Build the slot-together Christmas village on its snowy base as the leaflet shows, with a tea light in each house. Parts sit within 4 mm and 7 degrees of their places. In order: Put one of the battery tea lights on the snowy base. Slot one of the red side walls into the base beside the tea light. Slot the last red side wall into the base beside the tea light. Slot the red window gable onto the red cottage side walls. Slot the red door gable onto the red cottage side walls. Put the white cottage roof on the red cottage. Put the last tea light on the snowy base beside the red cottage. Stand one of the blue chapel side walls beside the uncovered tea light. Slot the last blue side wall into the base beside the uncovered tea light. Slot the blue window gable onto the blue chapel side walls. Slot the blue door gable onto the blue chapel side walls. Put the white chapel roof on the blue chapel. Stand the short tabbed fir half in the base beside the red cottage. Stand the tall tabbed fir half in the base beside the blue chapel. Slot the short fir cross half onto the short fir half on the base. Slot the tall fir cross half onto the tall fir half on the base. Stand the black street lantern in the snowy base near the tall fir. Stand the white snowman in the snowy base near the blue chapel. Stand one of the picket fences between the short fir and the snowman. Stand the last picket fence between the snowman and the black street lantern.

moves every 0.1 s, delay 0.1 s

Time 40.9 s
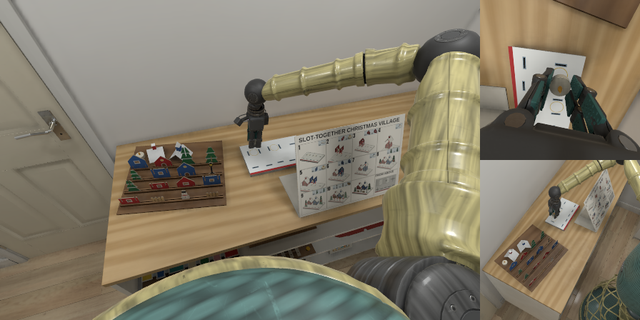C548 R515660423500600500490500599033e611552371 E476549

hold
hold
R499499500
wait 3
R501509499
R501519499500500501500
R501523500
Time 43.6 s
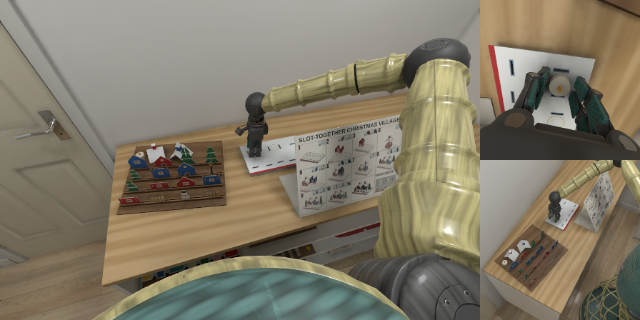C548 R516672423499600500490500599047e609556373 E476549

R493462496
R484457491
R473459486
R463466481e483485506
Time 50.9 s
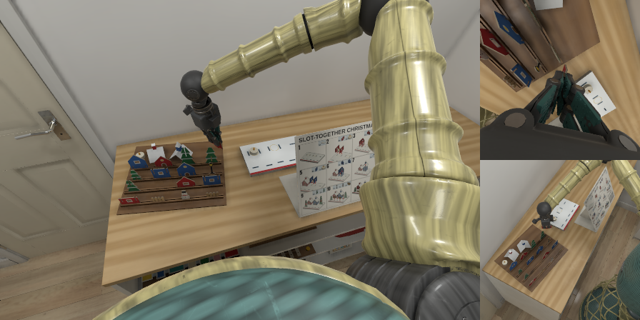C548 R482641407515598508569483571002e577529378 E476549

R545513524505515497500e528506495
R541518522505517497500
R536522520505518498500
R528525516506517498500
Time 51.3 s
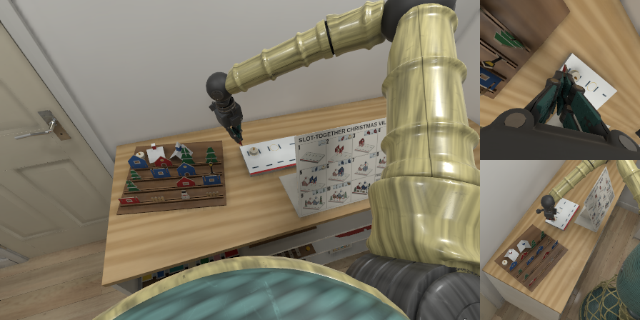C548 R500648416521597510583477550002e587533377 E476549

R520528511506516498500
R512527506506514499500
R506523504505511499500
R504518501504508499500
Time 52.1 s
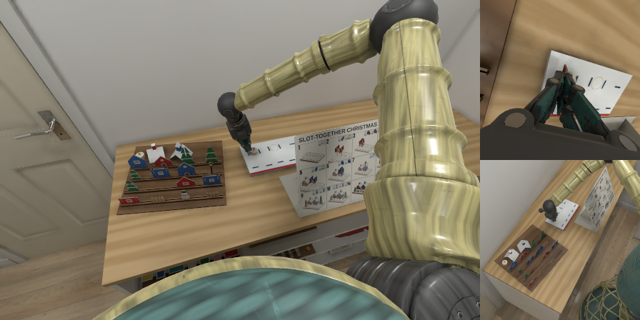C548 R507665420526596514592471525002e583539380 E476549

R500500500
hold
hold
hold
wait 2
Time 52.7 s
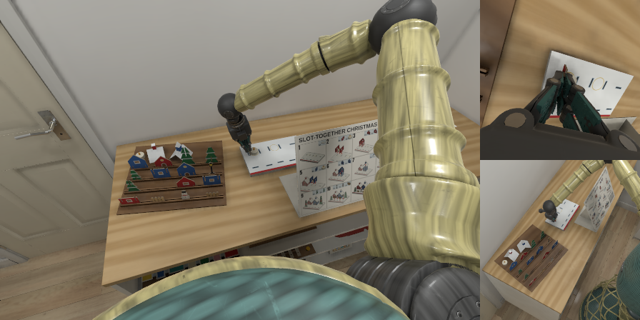C548 R507665420526596514592471525002e583539380 E476549

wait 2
R499504499
R499507498
R499507499
R499504500
R498502499
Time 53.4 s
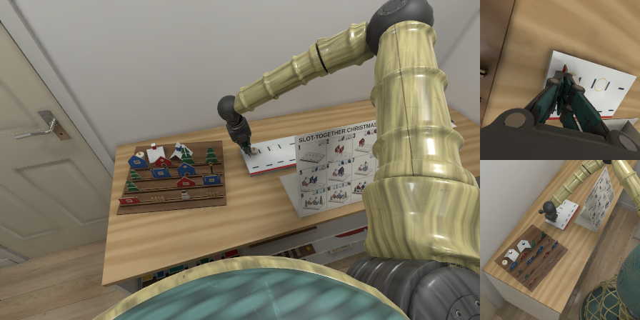C548 R507667420526596513592471525002e582540381 E476549

R497503499
R497502499
R497502499499501501500
R499501499498500505500
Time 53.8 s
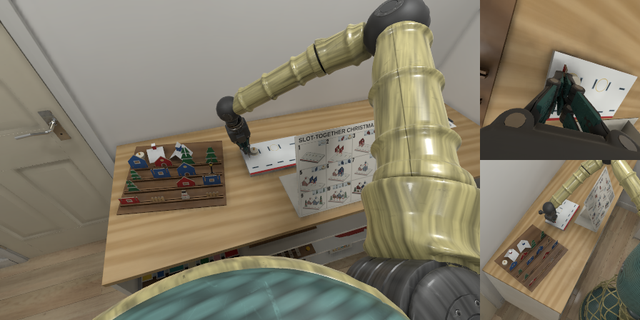C548 R506667420527595514592470525002e581540381 E476549

R501501499498500509500
R504501499497500511500
R505501498496500512500
R505502498496500511500
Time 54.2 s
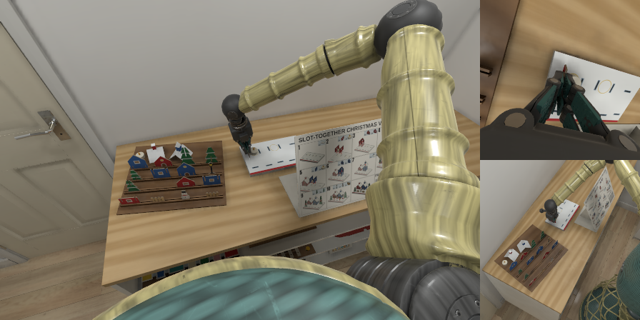C548 R507667420515598511595482525002e592543378 E476549

R505503498496500509500
R503504500495500507500
R501503502495500506500
R501503503495500504500
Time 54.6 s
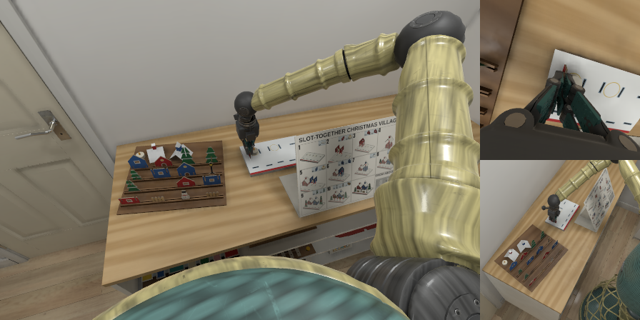C548 R509668420502600503596497526002e600547376 E476549

R500504502496500503500
R500503501
hold
hold
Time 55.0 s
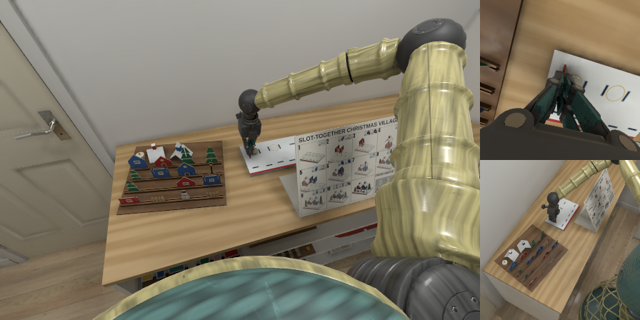C548 R510669421499600500596501526002e602549376 E476549

R500502500500500500514
R500502500500500500506
hold
hold
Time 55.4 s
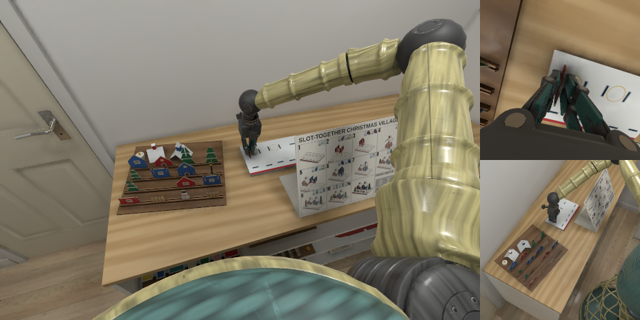C548 R510669421499600500596501526012e601549376 E476549

hold
hold
hold
R500489500
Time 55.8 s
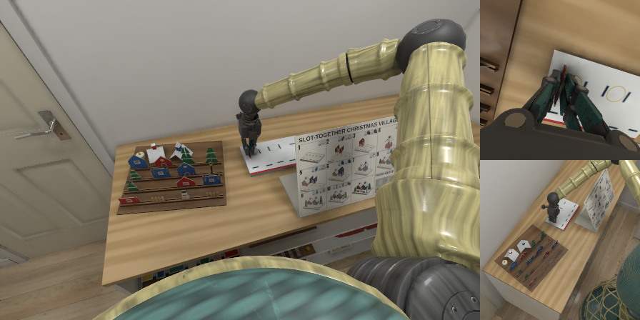C548 R510669421499600500596501526012e602549376 E476549

R499477499500499500500
R495471497500492500500e506490495
R490471494500485499500e502491497
R480474489500482499500
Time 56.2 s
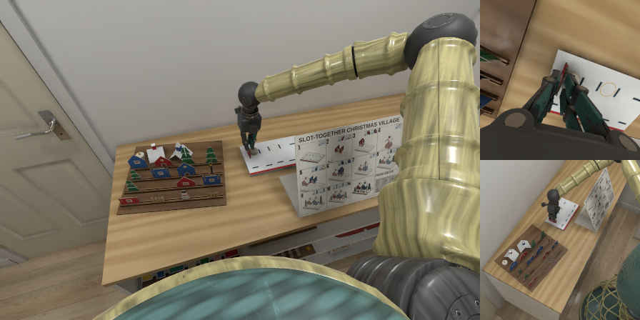C548 R507657419499600500592501540012e604545374 E476549

R470476484500482500500
R461479478500482500500
R456482474500483500500
R453486473500485500500
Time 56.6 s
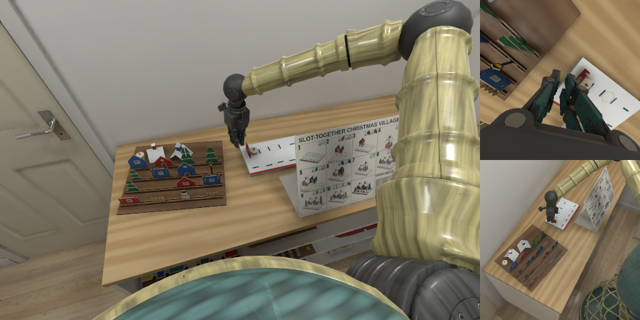C548 R490648410499600500578500563012e595539376 E476549

R453490473500487500533
R452492473500488500500
R452493472500489500500e462495509
R452495472500490500500e460498509
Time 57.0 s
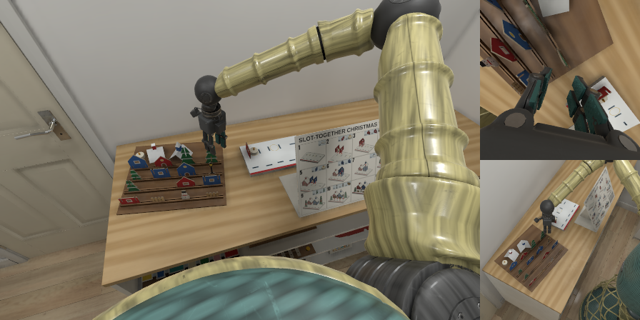C548 R472645399500600501567500574045e578535380 E476549

R452496472499490500500
R452496473499488501500
R452497472500487501500
R452497472500488500500
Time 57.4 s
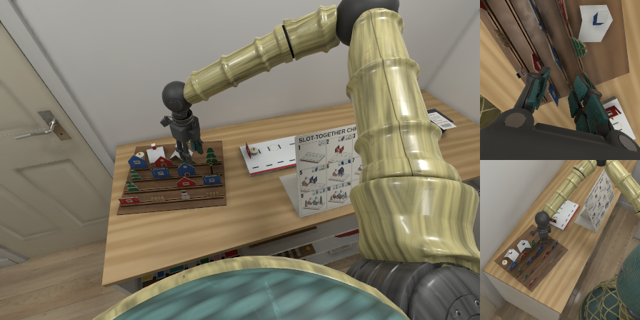C548 R451644388500600500553500585045e559534383 E476549

R452498472500489500500
R452499473500490501500
R453500472500490501500
R453501472500488501500
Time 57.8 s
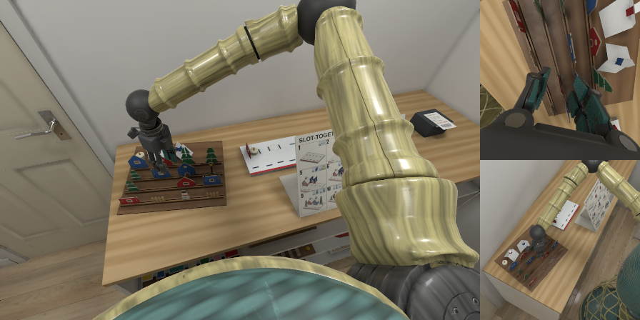C548 R431643376500600500539500592045e538534383 E476549

R452504472500487500500
R452507473500485500500
R454510474500483501500e456516495
R462515478500482501500e464520496
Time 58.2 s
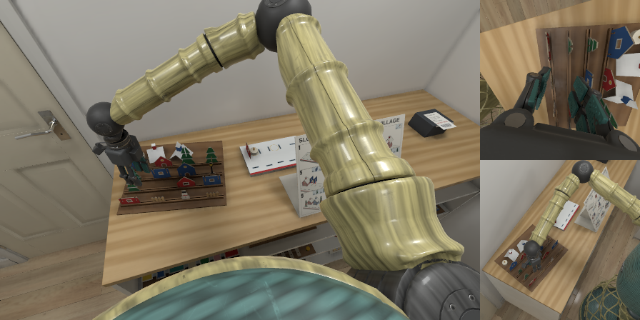C548 R410646364500600500517500598045e518539381 E476549

R470518483500482501500
R481520489500484500500
R490519494500487500500
R497518497500492501500
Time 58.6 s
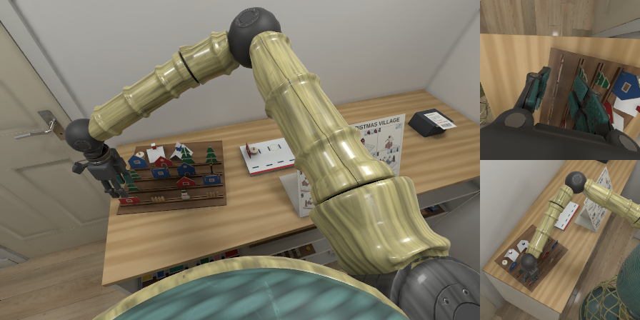C548 R401655359500600500492501600045e507547379 E476549

R500516500501496501500
R501513500
R500509499
R499504499
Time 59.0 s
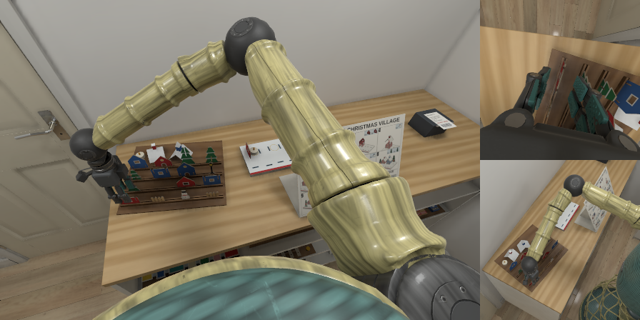C548 R401660358500600500490500599045e506550380 E476549

hold
hold
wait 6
R500500500
R500503500500500500472
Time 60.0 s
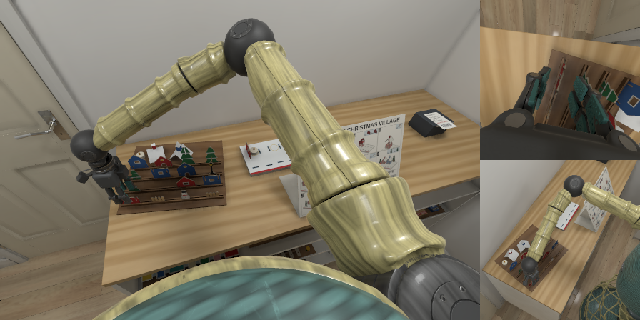C548 R400660359500600500490500600045e506550380 E476549

R500510501
R500516501
R500516500499500500500
R500514499
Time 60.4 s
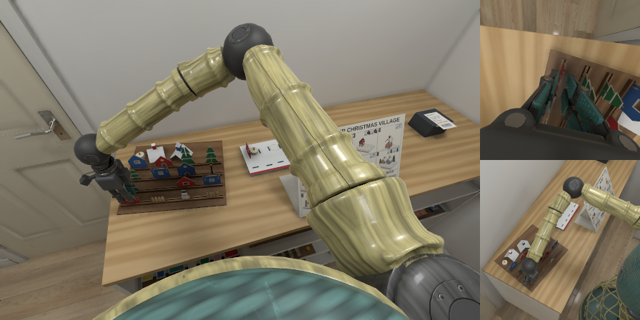C548 R400666359500600500490500599017e505553380 E476549

R500510500
R500507500
hold
hold
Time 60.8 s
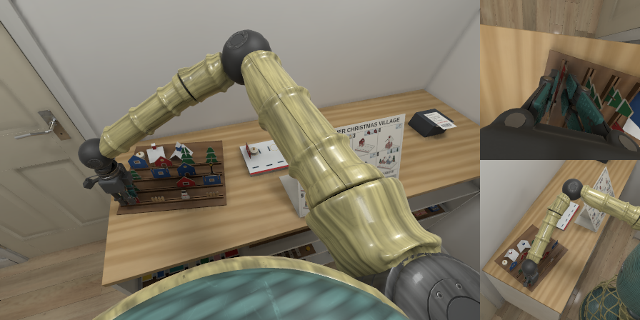C548 R400669359500600499490501600017e504556380 E476549

R500499500500500500483
hold
hold
hold
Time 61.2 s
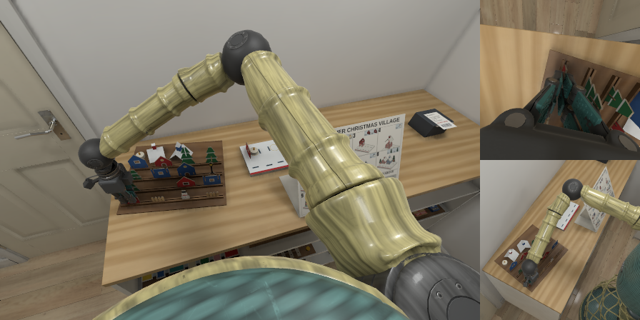C548 R400669359500600499490501600002e504555380 E476549

hold
R500494499
R500486499
R500480500
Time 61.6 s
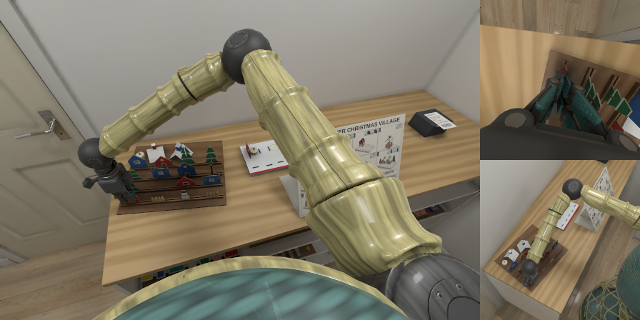C548 R400666359500600500490500600002e505554380 E476549

R500479500
R500486500
hold
R500499500
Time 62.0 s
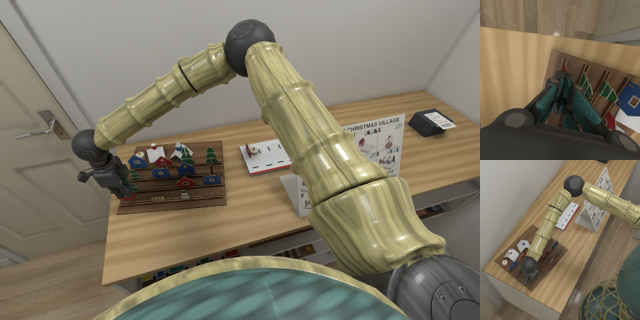C548 R400661359500600499490501600002e506550380 E476549

hold
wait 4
R501500499
hold
R500500500
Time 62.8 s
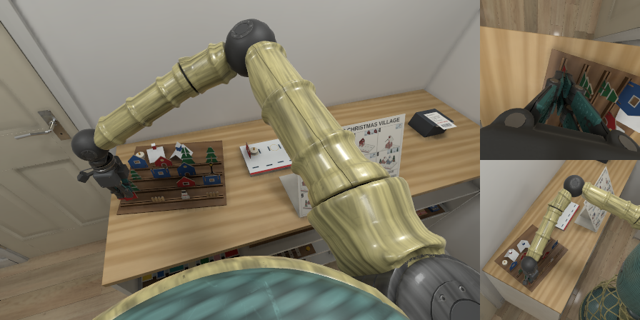C548 R401660359500600499490501600002e506550380 E476549

hold
R500497500500501501500
R501491500500505501500
R506484503500509502500
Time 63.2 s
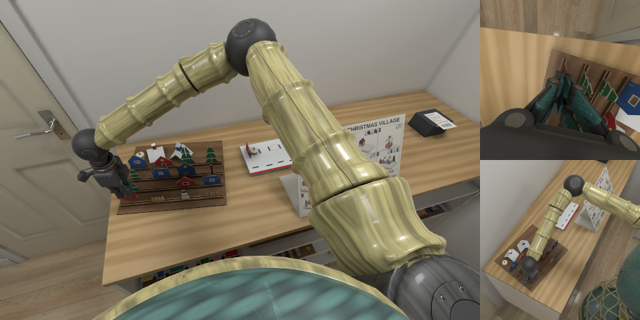C548 R401659359499600499493500600002e507549380 E476549

R514478508500513503500
R525476513499516503500
R535478518498517503500
R542482522498516503500
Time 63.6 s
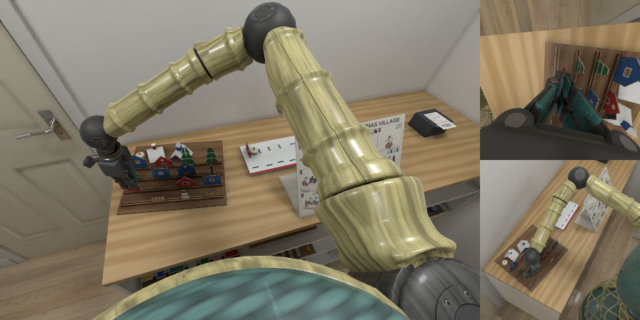C548 R413648365493600499518502598002e521541382 E476549

R545486524499514503500
R546489525499513502500
R547492525498511502500
R548494525498510502500
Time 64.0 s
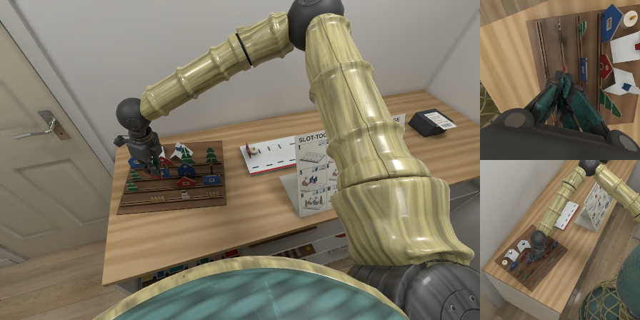C548 R431644375489599499534505594002e545537384 E476549

R547495525499510501500
R547496525499509501500e553502497
R547497525499508501500e553505495
R547498525499508501500e552505493
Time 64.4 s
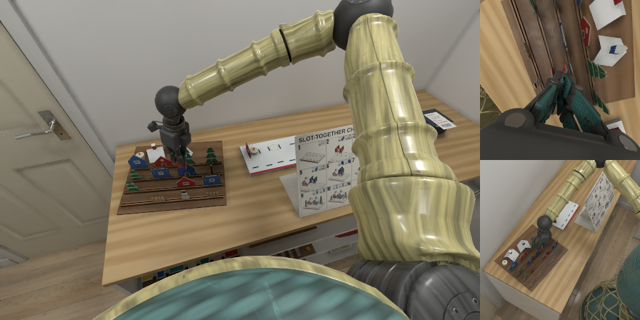C548 R452643386486599499547507588002e569538383 E476549

R547498525498510501500
R547499525498511502500
R547499525498510502500
R547499525498509501500
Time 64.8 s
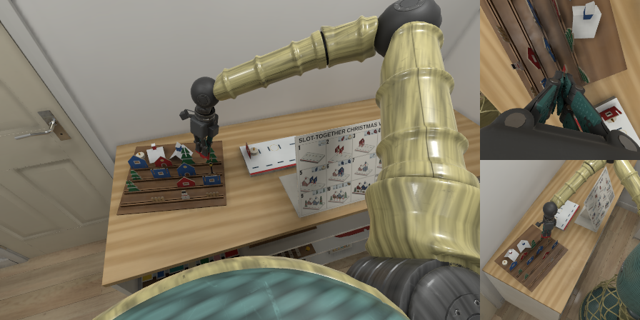C548 R472642397483598498559512580002e591541378 E476549

R548500525498509501500
R547502525498510501500
R546503524498510502500
R546505524498511502500e539515482
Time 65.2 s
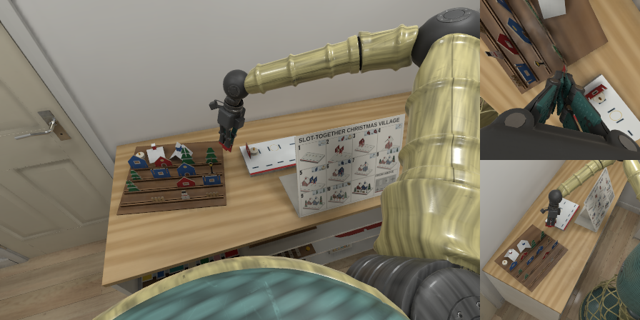C548 R493643407480598498569516570002e610545371 E476549

R547507525498512502500
R546511525497513502500
R544514524497514502500
R540519521496515502500
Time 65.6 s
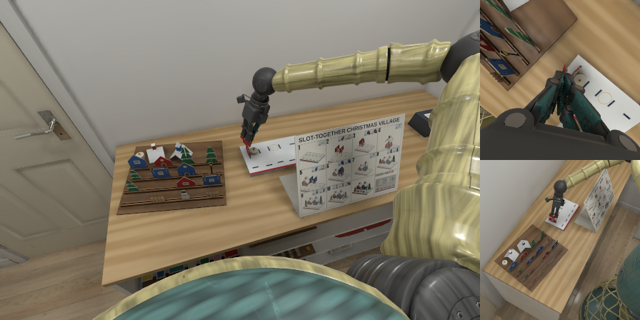C548 R513647418476597498581522555002e624551363 E476549

R534524518496516503500
R525526513496516503500
R515525508497513502500
R508521504498510501500
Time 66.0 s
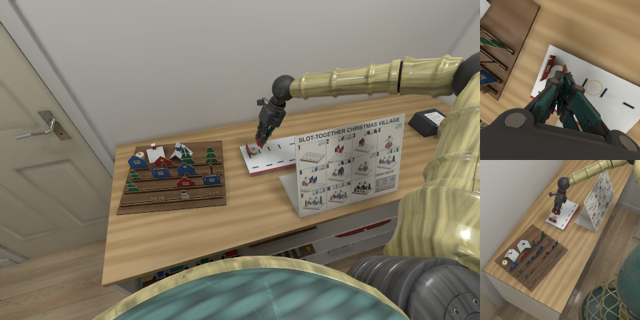C548 R524658424471596497590528534002e629557360 E476549

R502516500498507501500
R500511499499505501500
R499508500
R500505499
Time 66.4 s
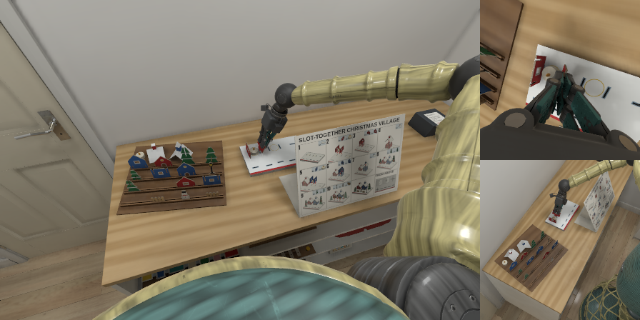C548 R525664425470595498592530526002e629559360 E476549

R499502499
hold
hold
hold
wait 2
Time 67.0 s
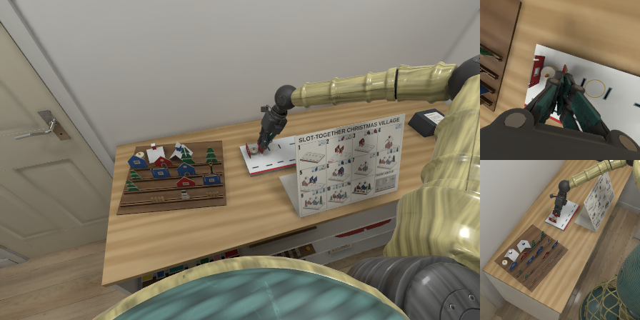C548 R525665425470595498592530526002e629559361 E476549

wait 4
R500503500
R499507501
R499507501
R499504500
R501504500
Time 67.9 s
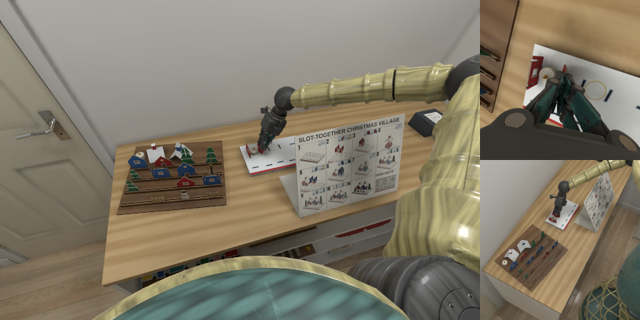C548 R525667425470595497592530526002e628560361 E476549

R502504500
R503504501
R503504501
R501503500501500495500
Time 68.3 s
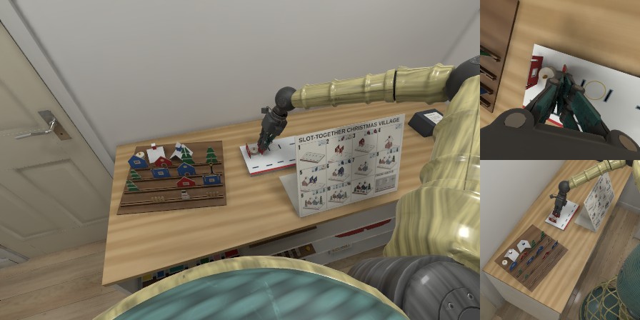C548 R526667425469595498592531526002e629560361 E476549

R499502499503500491500
R496502497503500488500e485490510
R495502496503500488500
R496503496502500489500
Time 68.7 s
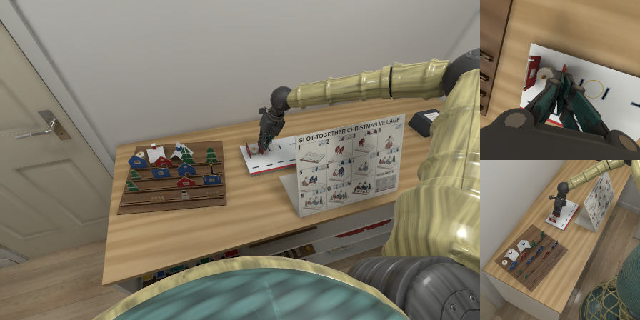C548 R524667425483599502595516527002e624556365 E476549

R496503497501500491500
R496502499500501492500
R496502500499500492500
R497504501498500494500
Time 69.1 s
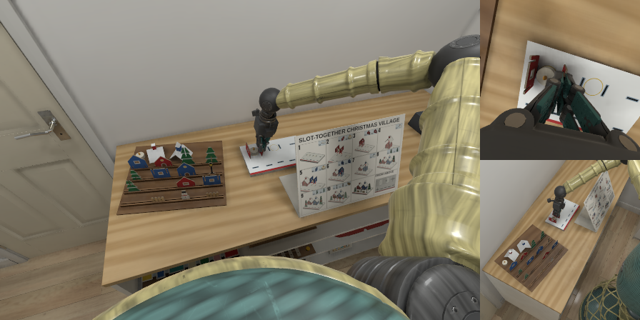C548 R523668424494600503596505526002e615553369 E476549

R497504501498500496500
R498504500499500498500
R499503500
hold
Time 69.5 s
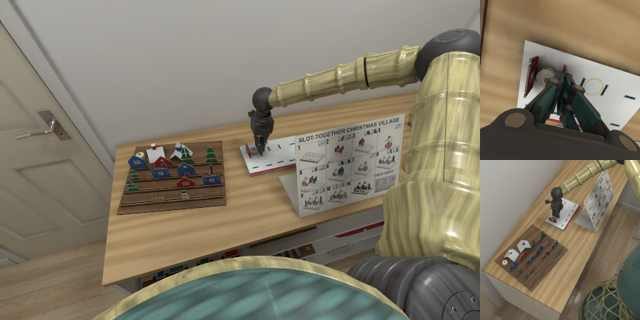C548 R522669424500600500596500526002e612552371 E476549

hold
R500503500500500500514
R500503500500500500506
hold
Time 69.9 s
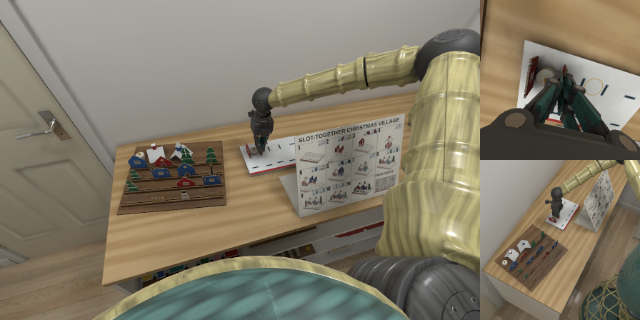C548 R522670424500600500596500526018e611552371 E476549

hold
hold
hold
hold
hold
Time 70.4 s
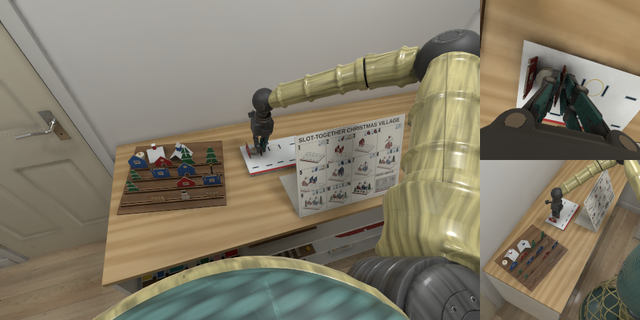C548 R522670424500600500596500526012e612552371 E476549

R499489500
R499478499500499500500
R498474498500495500500
R496478497500490500500
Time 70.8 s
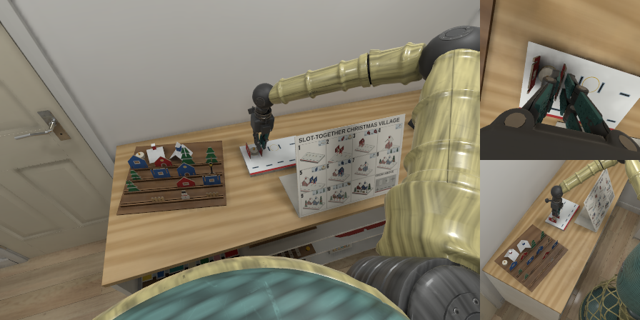C548 R522662424499600500596500529012e613549370 E476549

R489483494500486500500
R482488489500483500500
R474489484500481500500
R468489479500481499533
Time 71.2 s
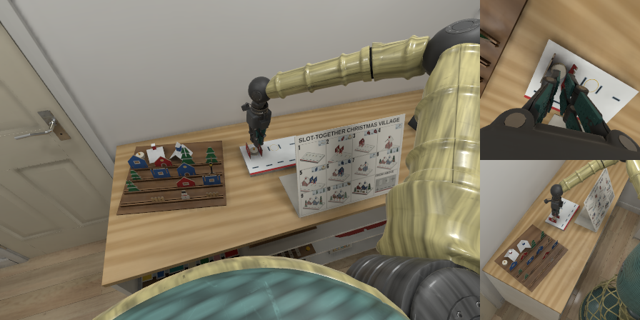C548 R515656420499600500585501552012e611546370 E476549

R461489474500482499500
R456490472500483500500e474493511
R454491471499485500500e471494512
R455492471499486500500
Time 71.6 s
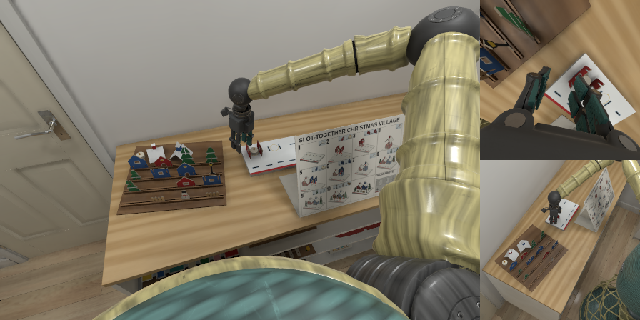C548 R495651407500600500568500574045e600543375 E476549

R457492472500485501500
R459493472500483501500
R458493472500484500500
R455494472500485500500
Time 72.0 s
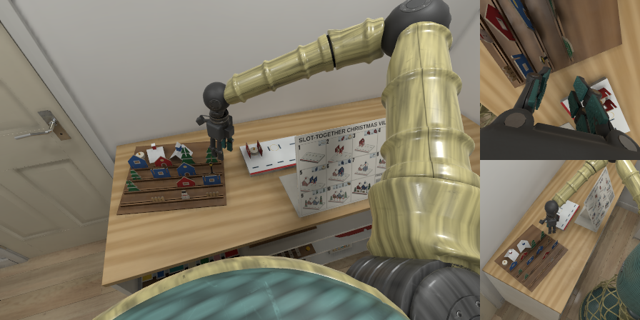C548 R479649396500600501551500586045e585539379 E476549

R454496471499484500500e461499510
R456497471499483500500
R460499474500482501500
R465501477500482501500
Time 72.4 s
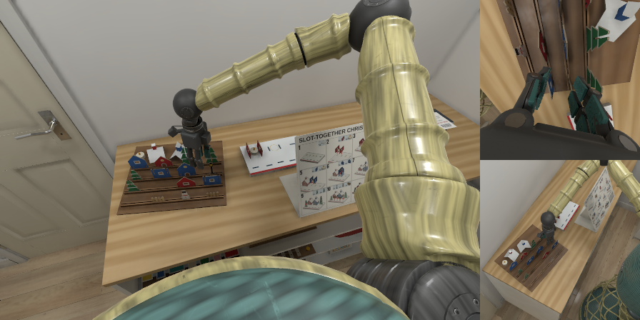C548 R460648384500600500527500596045e568538383 E476549

R472505482500482500500
R478507486500482500500
R485508490499484501500
R492508494499487501500
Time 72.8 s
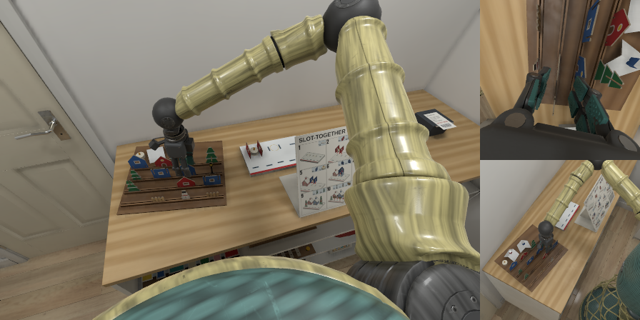C548 R450651378500600500499500600045e557540385 E476549

R497508498500490500500
R499507499500493500500
R499507499500496500500
R500506500
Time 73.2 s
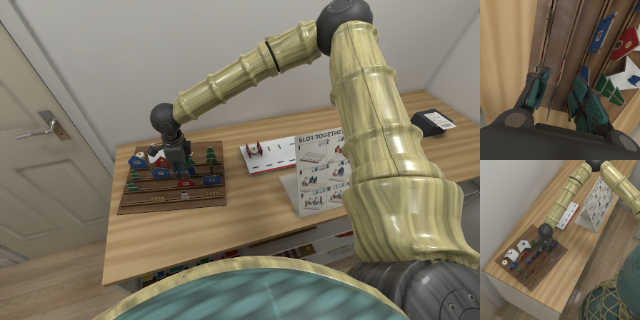C548 R449654377500600500490500599045e555542385 E476549

R500504500
hold
hold
hold
hold
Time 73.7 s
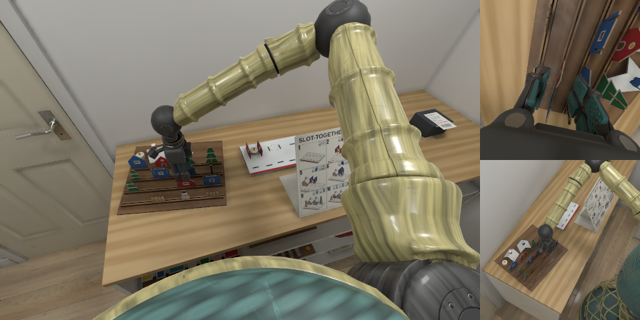C548 R449655377500600500490500599045e555542386 E476549

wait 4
R500509500500500500472
R499518500
R499522499
R500519499
